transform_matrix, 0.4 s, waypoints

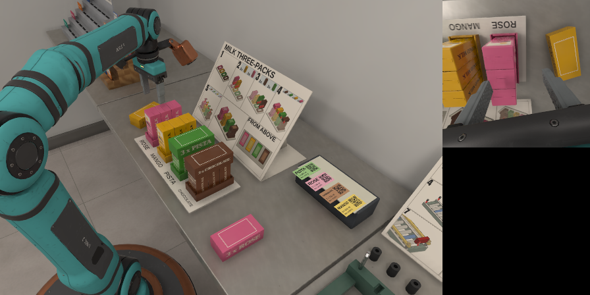R 379 312 168, 0 0 -100, -21 98 0, 72. Base. Camera 80 -555 694, 42 64 -64, 84 -54 0
matrix: -0.978 -0.208 0.004 0.379 -0.208 0.978 -0.004 0.312 -0.003 -0.004 -1.000 0.168; gripper: 0.072
base: 0.000 0.000 0.000

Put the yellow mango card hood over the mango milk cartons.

matrix: -0.956 -0.293 0.004 0.376 -0.293 0.956 0.000 0.410 -0.004 -0.002 -1.000 0.144
